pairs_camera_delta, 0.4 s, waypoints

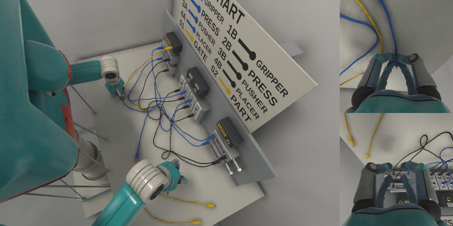R 16 209 577, 32 27 91, 31 -93 17, 30, tips 0 -22 123, 22 0 123, 0 22 123, -22 0 123. L -262 -102 861, -14 33 93, -27 89 -36, 7, tips 0 7 121, 9 0 122, 0 -13 123, -14 0 123. Base. Camera 764, 9 -47 -88

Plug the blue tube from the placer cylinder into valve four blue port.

R: position x=+0 y=+0 z=+0 grip=+1 thumb thumb_x=+0 thumb_y=+0 thumb_z=+0 index index_x=+0 index_y=+0 index_z=+0 middle middle_x=+0 middle_y=+0 middle_z=+0 ring ring_x=+0 ring_y=+0 ring_z=+0 | L: position x=+24 y=-25 z=-73 rotation rx=-3.9 ry=+16.3 rz=+3.6 grip=-7 thumb thumb_x=+0 thumb_y=-9 thumb_z=-6 index index_x=-15 index_y=+0 index_z=-10 middle middle_x=+0 middle_y=+19 middle_z=-11 ring ring_x=+19 ring_y=+0 ring_z=-11 | base forward=+0 left=+0 turn_left=+0.0
